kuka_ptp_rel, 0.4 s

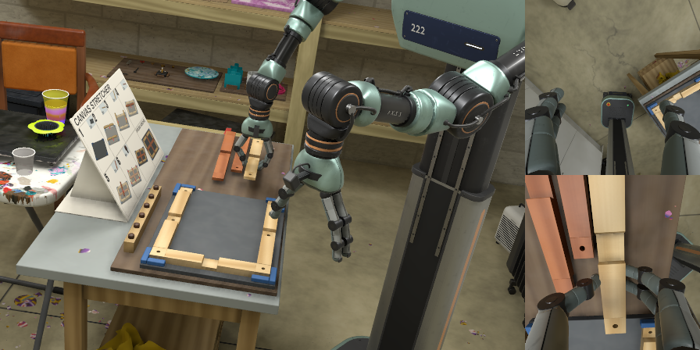R joints -53 54 93 51 -39 -126, 126 -509 72, 0 1 -100, -64 77 0, 27, tips 0 -22 144, 12 22 146, -12 22 146. L joints 51 -15 52 -10 -103 100, 639 93 339, 0 0 -100, 0 -100 0, 126, tips 0 75 145, 12 -74 147, -12 -74 147. Torso joints 932. Base. Camera 1392 623 891, -68 -58 -45, -69 71 13

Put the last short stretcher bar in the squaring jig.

R: PTP_REL {A1 -0.28, A2 2.42, A3 2.21, A4 0.26, A5 -0.95, A6 8.82}
R: GRIP(12.9)
L: PTP_REL {A1 0.13, A2 0.01, A3 -0.29, A4 0.04, A5 0.14, A6 0.05}
